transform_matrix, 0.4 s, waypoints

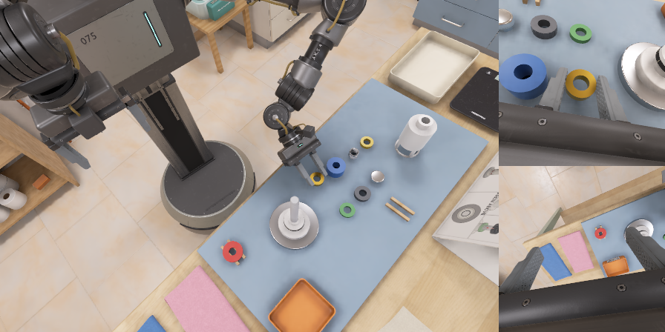R 441 -123 430, 0 0 -100, 0 100 0, 110. L 593 241 54, 84 1 -55, 0 -100 0, 38. Base. Camera 831 -43 840, -44 17 -88, 57 81 -12
right matrix: -1.000 0.000 0.000 0.441 0.000 1.000 0.000 -0.123 0.000 0.000 -1.000 0.430; gripper: 0.110
left matrix: 0.549 0.005 0.836 0.593 0.001 -1.000 0.005 0.241 0.836 -0.002 -0.549 0.054; gripper: 0.038
base: 0.000 0.000 0.000

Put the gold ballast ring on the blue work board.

right matrix: -1.000 0.000 0.000 0.441 0.000 1.000 0.000 -0.124 0.000 0.000 -1.000 0.430
left matrix: 0.547 0.001 0.837 0.594 0.001 -1.000 0.001 0.240 0.837 0.000 -0.547 0.035; gripper: 0.035
